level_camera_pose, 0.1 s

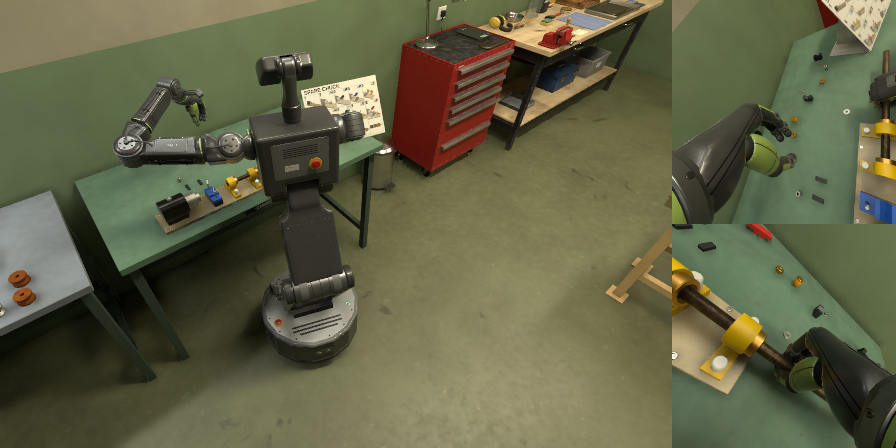R -316 1090 1441, 0 100 0, -66 0 75, 0, tips 16 41 123, 21 51 125, 4 44 122, -12 46 121, -27 57 108. L -564 825 1426, 0 100 0, -20 0 -98, 26, tips 15 -26 124, 24 -67 125, 6 -67 125, -10 -40 66, -21 -39 59. Base. Camera 1980, 0 71 71, 100 0 0
R421773610500600500434500575000t500500500i500500500m500500500r500500500l500500500 L359706606500600500480500402026t500500500i500500500m500500500r500500500l500500500 B500500500

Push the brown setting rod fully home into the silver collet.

R416772606500600501434500575000t501520492i498484492m501497498r500498499l501498499 Li500500501m501500500
